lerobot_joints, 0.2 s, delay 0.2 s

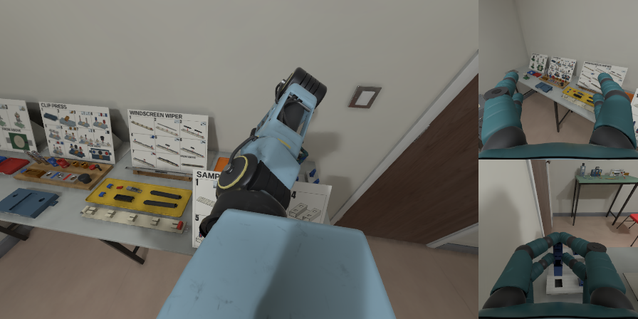R joints 48 117 -113 91 -104 92 66, -120 -643 158, -94 -2 -34, -2 100 0, 0, tips 19 -3 130, 19 7 130, -19 12 130, -19 -13 130. L joints 36 82 -9 134 -74 28 -95, 454 140 517, 62 -78 -7, -78 -62 -6, 112, tips 19 66 131, 19 -66 131, -19 -66 131, -19 66 131. Torso joints 755. Base. Head -80 44. Camera 65 -82 639, 13 -71 -70, -98 -18 0
{"right_j1.pos": 48.0, "right_j2.pos": 116.8, "right_j3.pos": -113.2, "right_j4.pos": 91.5, "right_j5.pos": -103.6, "right_j6.pos": 92.2, "right_j7.pos": 66.4, "right_grip.pos": 0, "right_thumb_x.pos": 18.6, "right_thumb_y.pos": -2.8, "right_thumb_z.pos": 130.0, "right_index_x.pos": 18.6, "right_index_y.pos": 7.0, "right_index_z.pos": 130.4, "right_middle_x.pos": -18.6, "right_middle_y.pos": 11.8, "right_middle_z.pos": 130.4, "right_ring_x.pos": -18.6, "right_ring_y.pos": -13.0, "right_ring_z.pos": 130.1, "left_j1.pos": 35.8, "left_j2.pos": 81.9, "left_j3.pos": -9.4, "left_j4.pos": 134.1, "left_j5.pos": -73.6, "left_j6.pos": 27.8, "left_j7.pos": -95.4, "left_grip.pos": 100, "left_thumb_x.pos": 18.6, "left_thumb_y.pos": 66.1, "left_thumb_z.pos": 131.1, "left_index_x.pos": 18.6, "left_index_y.pos": -66.1, "left_index_z.pos": 131.0, "left_middle_x.pos": -18.6, "left_middle_y.pos": -66.1, "left_middle_z.pos": 131.0, "left_ring_x.pos": -18.6, "left_ring_y.pos": 66.1, "left_ring_z.pos": 131.0, "t1.pos": 755.2, "forward.pos": 0.0, "left.pos": 0.0, "turn_left.pos": 0.0, "pan.pos": -79.9, "tilt.pos": 44.0}

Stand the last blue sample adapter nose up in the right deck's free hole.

{"right_j1.pos": 49.9, "right_j2.pos": 112.9, "right_j3.pos": -120.1, "right_j4.pos": 88.7, "right_j5.pos": -101.4, "right_j6.pos": 80.7, "right_j7.pos": 68.0, "right_grip.pos": 0, "right_thumb_x.pos": 18.6, "right_thumb_y.pos": 15.6, "right_thumb_z.pos": 118.9, "right_index_x.pos": 18.6, "right_index_y.pos": -20.7, "right_index_z.pos": 112.6, "right_middle_x.pos": -18.6, "right_middle_y.pos": -16.7, "right_middle_z.pos": 113.4, "right_ring_x.pos": -18.6, "right_ring_y.pos": 15.3, "right_ring_z.pos": 114.1, "left_j1.pos": 35.7, "left_j2.pos": 81.9, "left_j3.pos": -9.3, "left_j4.pos": 134.1, "left_j5.pos": -73.5, "left_j6.pos": 27.8, "left_j7.pos": -95.5, "left_grip.pos": 100, "left_thumb_x.pos": 18.6, "left_thumb_y.pos": 66.1, "left_thumb_z.pos": 131.0, "left_index_x.pos": 18.6, "left_index_y.pos": -66.2, "left_index_z.pos": 131.0, "left_middle_x.pos": -18.6, "left_middle_y.pos": -66.2, "left_middle_z.pos": 131.0, "left_ring_x.pos": -18.6, "left_ring_y.pos": 66.2, "left_ring_z.pos": 131.0, "t1.pos": 755.2, "forward.pos": 0.0, "left.pos": 0.0, "turn_left.pos": 0.0, "pan.pos": -79.8, "tilt.pos": 44.0}
